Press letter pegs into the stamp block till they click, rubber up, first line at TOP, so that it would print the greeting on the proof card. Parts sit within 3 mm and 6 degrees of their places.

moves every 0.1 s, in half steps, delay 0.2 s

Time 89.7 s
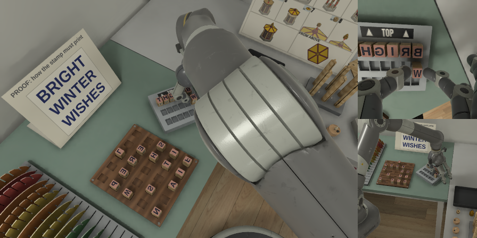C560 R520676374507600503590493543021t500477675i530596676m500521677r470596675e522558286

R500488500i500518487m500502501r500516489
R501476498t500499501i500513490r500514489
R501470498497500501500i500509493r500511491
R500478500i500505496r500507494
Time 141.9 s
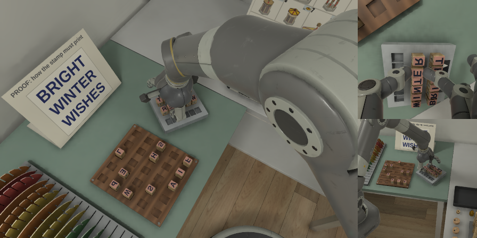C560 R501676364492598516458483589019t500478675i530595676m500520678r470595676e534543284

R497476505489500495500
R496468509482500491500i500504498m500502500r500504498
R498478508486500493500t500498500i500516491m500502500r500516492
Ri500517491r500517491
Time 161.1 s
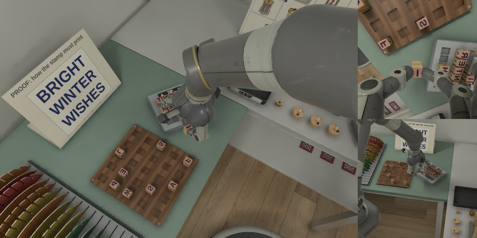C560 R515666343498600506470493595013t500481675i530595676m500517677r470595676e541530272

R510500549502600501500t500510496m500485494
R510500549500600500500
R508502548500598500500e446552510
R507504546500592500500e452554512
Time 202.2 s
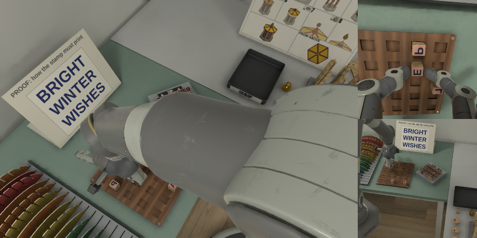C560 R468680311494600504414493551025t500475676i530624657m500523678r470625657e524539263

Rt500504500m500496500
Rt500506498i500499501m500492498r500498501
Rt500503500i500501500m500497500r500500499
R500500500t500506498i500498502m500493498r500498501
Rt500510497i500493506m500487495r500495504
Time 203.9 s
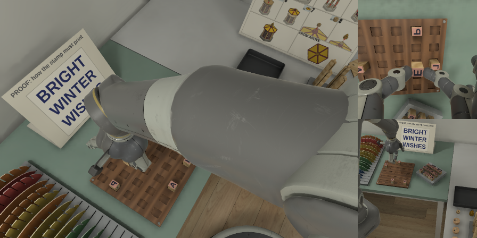C560 R476666320494600504421493561018t500479676i530599675m500520678r470602672e531533262

R562500574502528501500t500505498i500499500r500497502
R561500572504526502500i500499500m500493498
R561500572505528503500r500499500
R558500573507528503500
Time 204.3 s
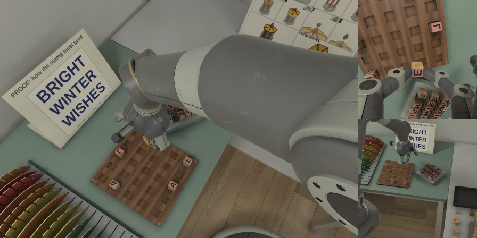C560 R489666336495600506435492576018t500479676i530598674m500520678r470599674e534533269

R559502571509526504500m500492497
R555502565508524506500
R542506547506518505500
R526508528505512503500i500500501r500499501
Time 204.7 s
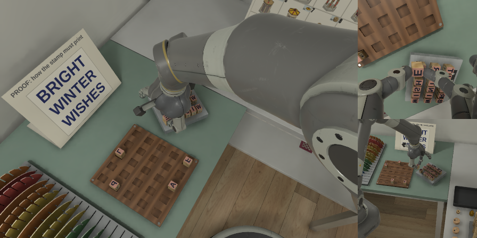C560 R502666352493599513452485587018t500479676i530598674m500520678r470598674e538534274

R512508512i500498501m500491497r500498501
R501506503t500506498r500497502
R500504500i500497501
Rr500498501
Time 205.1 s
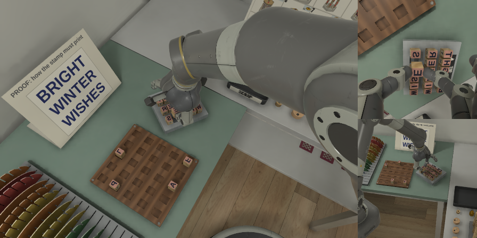C560 R505668356492599515457483589018t500479676i530596675m500520678r470597675e538534276

hold
hold
R500508500
R500518500
R500524500
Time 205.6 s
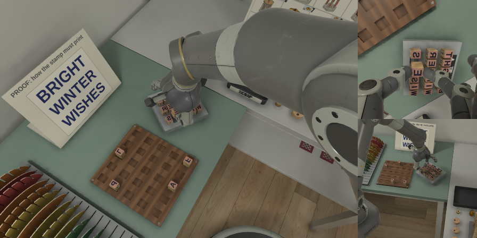C560 R505668355492598516457483589018t500479676i530596676m500520678r470595676e538535277

R500524500
R500518500
R500514500
R500510500
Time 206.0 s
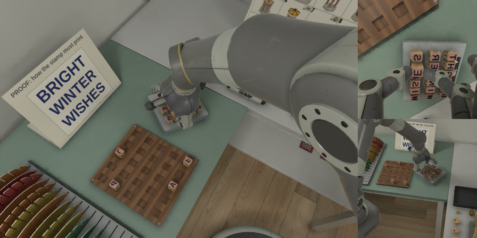C560 R505673355493599515457483589018t500479676i530596676m500520678r470595676e537537279

R500510500
R500510500
R500510500
hold
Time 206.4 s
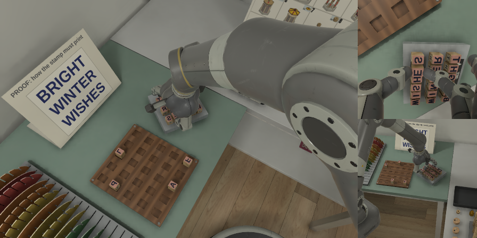C560 R505676355493599515457483589017t500479676i530596676m500519678r470595676e536538280

hold
R500504500
Ri500499501m500490497r500499500
Rt500504499m500492498
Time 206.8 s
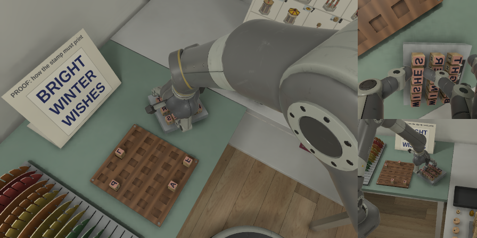C560 R505676355493598516457483589017t500479675i530596676m500520677r470595676e536538280

R500502500t500501499i500499500m500497499r500501500
R501500498t500499500i500500499m500501500r500501500
R501496498t500498500i500501499m500502500
R501488498498500499500t500497500m500503500
R496476505489500495500t500496500m500503500
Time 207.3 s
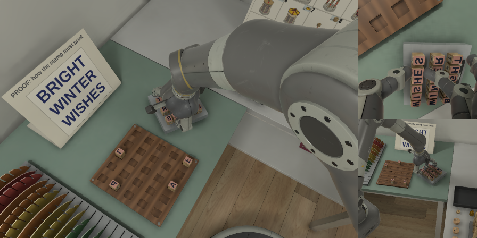C560 R505676355493598516457483589021t500478675i530595676m500522678r470595676e536538280

R493466510482500491500i500504499m500502500r500503498
R497478507486500493500t500497500i500514493r500516491e488512506
Ri500517491m500501500r500517491
Ri500516490r500516490
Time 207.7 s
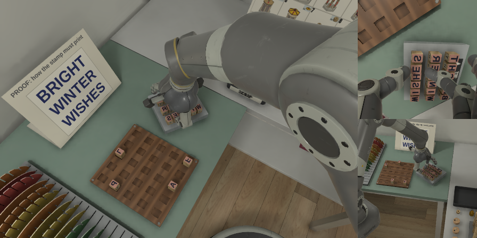C560 R505671356496600507457492590026t500475676i530598675m500524678r470596675e535539280

Rt500504500i500518487m500496500r500518487
R499500502m500495500
hold
Rt500504500i500503497m500495500
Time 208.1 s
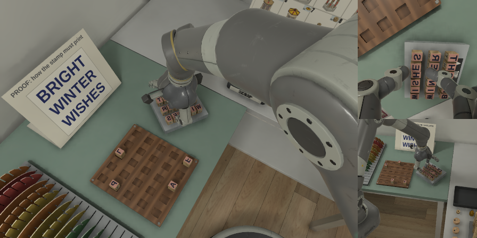C560 R505671356497600506457493590023t500476676i530622660m500522678r470622659e535540280

Rt500504500m500495500
Rt500504500m500495500
Rt500504500m500495500
Rt500504500m500495500
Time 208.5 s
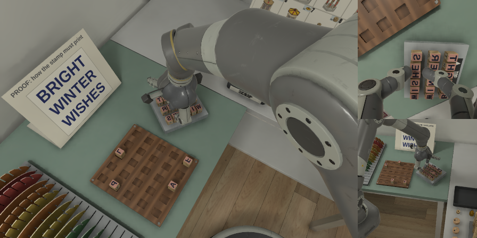C560 R505671356497600506457493590015t500479675i530622659m500517678r470624658e535540280

Rt500504500m500495500
Rt500504500m500495500
Rt500504500m500495500
Rt500504500m500496500
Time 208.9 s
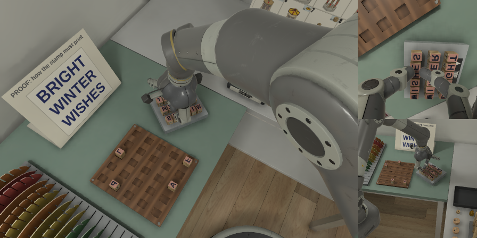C560 R505671356497600506457493590005t500484675i530621660m500512678r470624658e535540280

Rt500504501m500497500
R500504500t500504501
R500508500t500501500m500498499
R500512500t500507496i500502498m500487494r500499500
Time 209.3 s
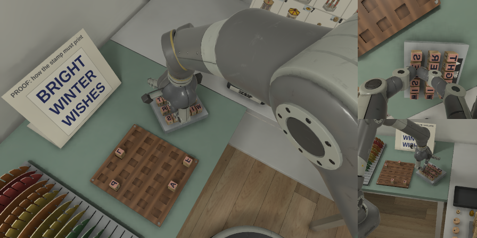C560 R505671356497600506457493590000t500487676i530621660m500508679r470624658e535540280

R500512500t500516492i500499501m500474487r500496503
R499516502t500518491i500497503m500471485r500494505
R499520502t500519491i500496503m500470484r500496503
R500516500i500495504m500469483r500498501
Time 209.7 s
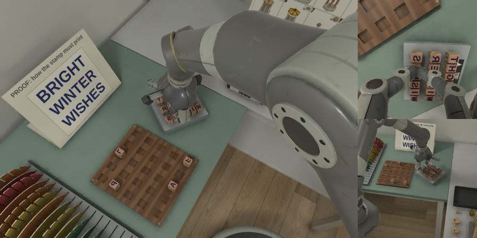C560 R504673356497600506457493590000t500487676i530620662m500508679r470618663e534541281

Rt500520491i500496503m500468482r500499500
Rt500521490i500495504m500467481r500501499
Ri500497502m500466480r500503498
R500510500t500522489i500497502m500465479r500503498
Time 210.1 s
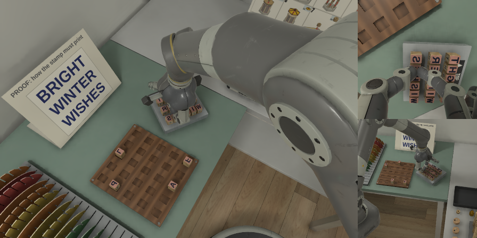C560 R504674357497600506457493590000t500488676i530615665m500509679r470609669e534541282

R500498500m500464478
R501484498i500503498
R501470498t500510494m500479487r500505496
R502460496t500486500i500512490m500511498
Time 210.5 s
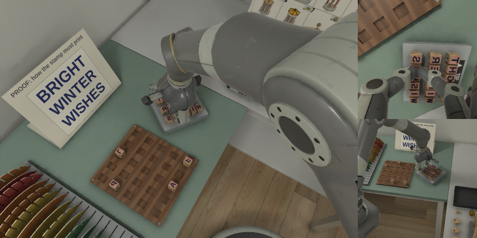C560 R504673357497600506457494590000t500488676i530608670m500507679r470610669e534541281

R505448489t500472501i500508494m500532500r500512490
R509434482i500506495m500534501r500513490
R514430471t500477501i500506495m500527502
R518434467t500487500i500505496r500508493
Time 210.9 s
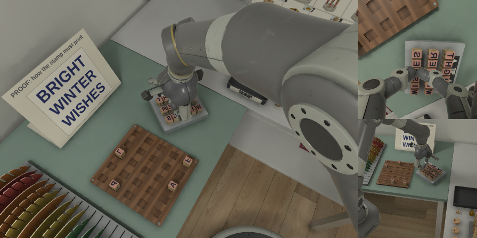C560 R505663355497600506457493590023t500475676i530615665m500521677r470614666e538534276

R519440460i500506495
R520446459r500502498
R516460468i500505496
R510476480i500504496
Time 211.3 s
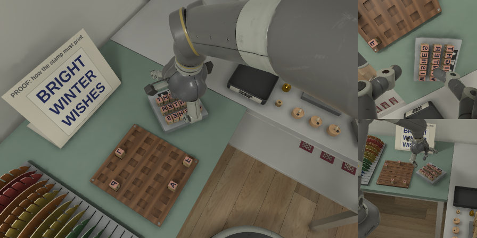C560 R509649347496600507457492590059t500458676i530620661m500540678r470624658e546524266

R504492491
R502498496
hold
hold
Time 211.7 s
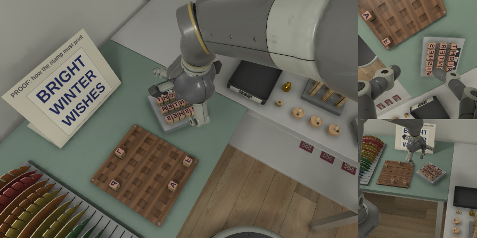C560 R511644343497600506457493590060t500457676i530624658m500540678r470625657e549522263

hold
hold
hold
hold
